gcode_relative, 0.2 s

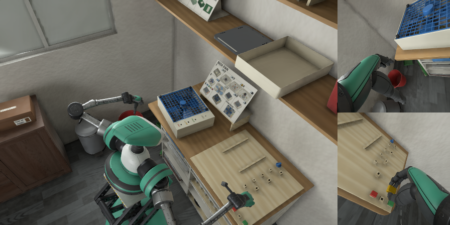R 396 -560 938, 1 0 -100, 99 -17 1, 17, tips 15 31 124, 24 63 125, 7 63 125, -10 43 56, -22 42 51. L 365 405 945, 0 1 -100, -91 -43 -1, 96, tips 15 12 123, 21 -106 124, 4 -106 125, -13 -107 122, -28 -104 102. Base. Camera -241 -705 2271, 42 52 -74, 77 -64 -1

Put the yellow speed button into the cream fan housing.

T1 G91 G1 X12.8 Y46.4 Z13.2 A0.0 B-0.1 C-0.6 S2.0
